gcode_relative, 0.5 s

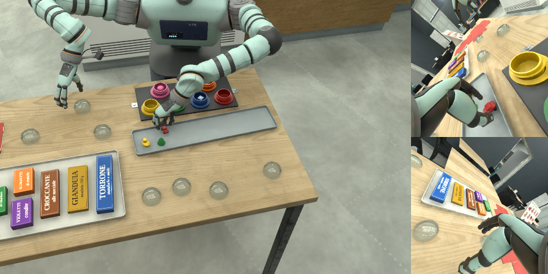R 595 -341 931, 0 0 -100, 90 -43 0, 71, tips 13 -3 105, 18 81 106, 4 81 105. L 617 -47 835, 0 0 -100, -50 87 0, 20, tips 13 -17 105, 13 -62 105, 5 -36 62. Base. Camera 1514 69 1822, -65 2 -76, -1 100 3

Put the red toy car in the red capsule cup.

T2 G91 G1 X0.5 Y-0.5 Z-9.8 A0.0 B0.0 C0.0 S19.5
